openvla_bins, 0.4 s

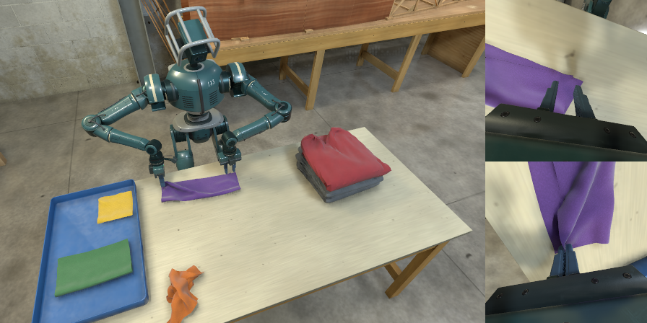R -401 112 1467, 6 86 51, 27 48 -84, 2. L -66 45 1519, -1 72 69, 92 -25 28, 30. Base. Camera 1938, 0 -71 -70

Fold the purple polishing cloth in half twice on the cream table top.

128 128 128 128 128 128 9 125 138 138 128 128 128 70 128 128 128
